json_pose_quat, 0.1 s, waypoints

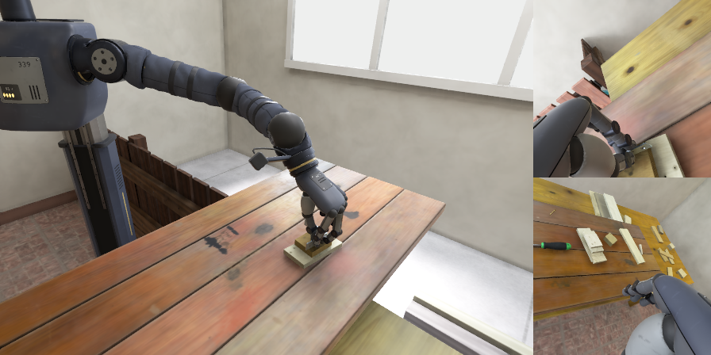R 591 20 267, 0 0 -100, 100 0 0, 96, tips 15 -12 123, 21 106 124, 4 106 125, -13 107 122, -28 104 102. L 465 733 44, 1 0 -100, -68 -73 0, 0, tips 14 -39 124, 24 -49 125, 7 -52 125, -10 -43 55, -22 -42 51. Camera 956 611 430, -89 3 -45, 3 100 2
{"right": {"position": [0.591, 0.020, 0.267], "rotation": [0.000, -0.707, -0.708, 0.000], "gripper": 0.096, "thumb": [0.015, -0.012, 0.123], "index": [0.021, 0.106, 0.124], "middle": [0.004, 0.106, 0.125], "ring": [-0.013, 0.107, 0.122], "little": [-0.028, 0.104, 0.102]}, "left": {"position": [0.465, 0.733, 0.044], "rotation": [0.001, -0.930, 0.367, -0.003], "gripper": 0.000, "thumb": [0.014, -0.039, 0.124], "index": [0.024, -0.049, 0.125], "middle": [0.007, -0.052, 0.125], "ring": [-0.010, -0.043, 0.055], "little": [-0.022, -0.042, 0.051]}}

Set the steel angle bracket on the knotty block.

{"left": {"position": [0.465, 0.733, 0.042], "rotation": [0.000, -0.930, 0.367, -0.002], "thumb": [0.017, -0.047, 0.122], "index": [0.023, -0.048, 0.125], "middle": [0.006, -0.048, 0.123], "ring": [-0.011, -0.044, 0.055], "little": [-0.021, -0.041, 0.051]}}
